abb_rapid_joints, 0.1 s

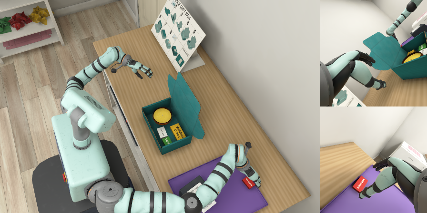R joints 86 51 -65 61 81 -108 146, 704 -349 941, 26 6 -96, 21 -98 -1, 76, tips 12 -5 105, 18 84 106, 3 83 106. L joints 11 55 27 113 129 -73 -19, 466 329 1013, 41 -49 -77, -49 59 -64, 60, tips 12 -3 104, 18 -76 105, 3 -76 105. Torso joints 192. Base. Camera 142 -561 2202, 23 49 -84, 91 -41 1
T_ROB_R: MoveAbsJ [86.4,51.2,-64.7,61.3,81.5,-107.6,145.6], vmax, fine, tool0;
T_ROB_R: g_MoveTo 76.2;
T_ROB_R: Set_thumb [12.4,-5.2,104.5];
T_ROB_R: Set_index [17.7,83.9,105.5];
T_ROB_R: Set_middle [3.2,83.3,105.7];
T_ROB_L: MoveAbsJ [10.8,54.7,27.3,113.4,129.5,-72.8,-18.5], vmax, fine, tool0;
T_ROB_L: g_MoveTo 59.7;
T_ROB_L: Set_thumb [12.4,-3.3,104.4];
T_ROB_L: Set_index [18.0,-75.6,105.3];
T_ROB_L: Set_middle [3.0,-75.6,105.3];
Set_torso [192.5];
Set_base [0.0,0.0,0.0];

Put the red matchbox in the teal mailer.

T_ROB_R: MoveAbsJ [85.2,48.2,-65.3,55.9,77.2,-102.9,144.9], vmax, fine, tool0;
T_ROB_R: g_MoveTo 76.0;
T_ROB_R: Set_index [17.7,83.8,105.5];
T_ROB_R: Set_middle [3.3,83.3,105.7];
T_ROB_L: MoveAbsJ [10.7,54.7,27.5,113.6,129.6,-72.8,-18.5], vmax, fine, tool0;
T_ROB_L: g_MoveTo 60.1;
T_ROB_L: Set_thumb [12.5,-3.0,104.4];
T_ROB_L: Set_index [18.0,-75.8,105.3];
T_ROB_L: Set_middle [3.1,-75.8,105.4];
Set_base [0.1,-0.1,0.0];
